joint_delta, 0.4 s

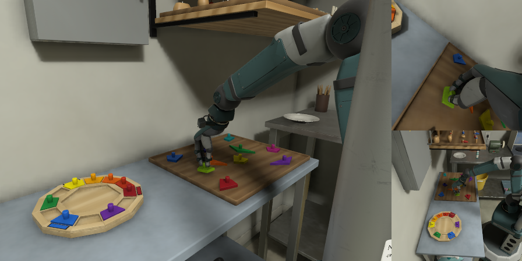R joints -19 8 113 31 0, 520 171 42, -13 -5 -99, 94 32 -14, 6, tips 15 35 124, 24 57 126, 6 53 124. Torso joints 395. Base. Camera -216 356 367, 94 -20 -28, -20 -98 1

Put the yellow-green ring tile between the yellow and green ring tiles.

R501481469550499494t501503499i499496498m500500500 B500500500
